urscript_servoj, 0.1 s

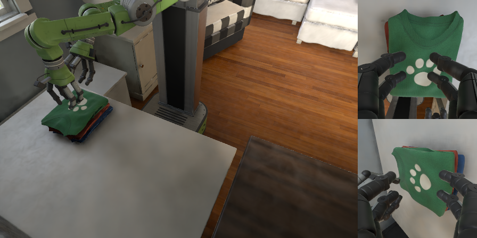R joints -10 -32 27 111 154 72 -12, 493 -148 893, 71 4 -71, -70 -3 -71, 66, tips 18 -41 147, 18 42 147, -18 41 147, -18 -41 147. L joints -31 34 27 34 141 110 -91, 596 -94 889, 11 1 -99, 5 -100 -1, 36, tips 18 26 146, 18 -26 146, -18 -26 147, -18 26 147. Torso joints 747. Base. Camera 941 540 1490, -57 -29 -76, -45 89 0
servoj([-0.1739, -0.5514, 0.4732, 1.9363, 2.6909, 1.2648, -0.2151]) # right
rq_move(121) # right
set_thumb([0.018, -0.041, 0.147]) # right
set_index([0.018, 0.042, 0.147]) # right
set_middle([-0.018, 0.041, 0.147]) # right
set_ring([-0.018, -0.041, 0.147]) # right
servoj([-0.5434, 0.5980, 0.4786, 0.5897, 2.4561, 1.9124, -1.5955]) # left
rq_move(183) # left
set_thumb([0.018, 0.026, 0.146]) # left
set_index([0.018, -0.026, 0.146]) # left
set_middle([-0.018, -0.026, 0.147]) # left
set_ring([-0.018, 0.026, 0.147]) # left
set_torso([0.747])
set_base([0.000, 0.000, 0.0000])

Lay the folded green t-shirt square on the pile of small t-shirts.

set_middle([-0.018, 0.040, 0.147]) # right
servoj([-0.5406, 0.6596, 0.4485, 0.5699, 2.4537, 1.8737, -1.5792]) # left
rq_move(160) # left
set_thumb([0.018, 0.031, 0.146]) # left
set_index([0.018, -0.031, 0.147]) # left
set_middle([-0.018, -0.031, 0.147]) # left
set_ring([-0.018, 0.031, 0.147]) # left
set_base([0.000, 0.000, -0.0001])
